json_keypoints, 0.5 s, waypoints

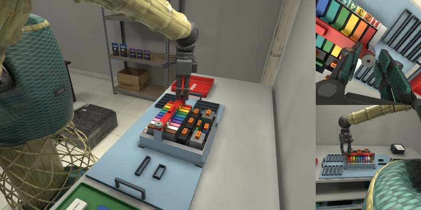R 700 101 1012, 0 0 -100, -11 99 0, 36. Base. Camera 784 -605 1372, -22 83 -51, 97 25 -1
{"arm": {"points": [700.1, 101.2, 1131.6, 702.9, 72.7, 1011.7, 696.6, 128.5, 1011.5]}, "base": [0.0, 0.0, 0.000]}

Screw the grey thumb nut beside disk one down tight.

{"arm": {"points": [701.3, 101.7, 1131.4, 719.3, 79.7, 1011.5, 682.1, 121.7, 1011.4]}, "base": [0.4, 0.1, 0.000]}
